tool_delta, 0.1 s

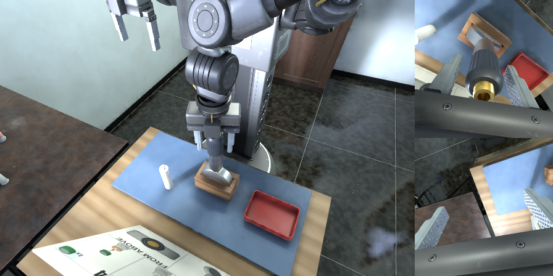R -194 267 598, 0 100 0, 83 0 -55, 110. L 0 425 354, 0 100 0, 99 0 -11, 62. Camera 623, -3 74 67, 100 4 0

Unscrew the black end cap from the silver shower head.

R500500500 L501499503500500500500
